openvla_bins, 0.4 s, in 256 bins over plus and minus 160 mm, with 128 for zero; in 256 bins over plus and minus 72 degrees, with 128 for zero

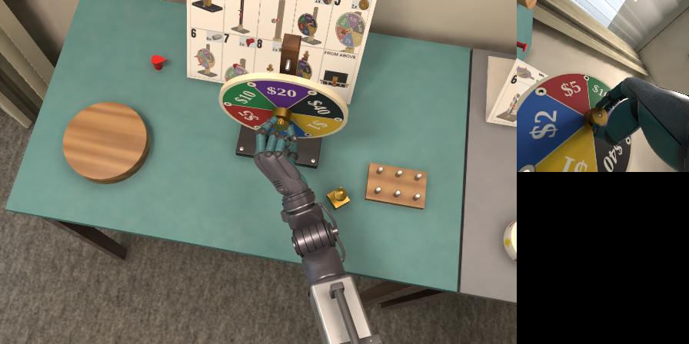R 40 -89 979, 17 -93 31, -84 -30 -45, 26, tips 13 24 121, 25 65 123, 6 65 123, -9 30 76, -17 32 67. Base. Camera 1131, 0 -32 -95

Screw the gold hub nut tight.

129 127 127 143 51 153 27 129 131 126 128 126 127 128 126 127 128 127 124 129 128 124 128 128 128
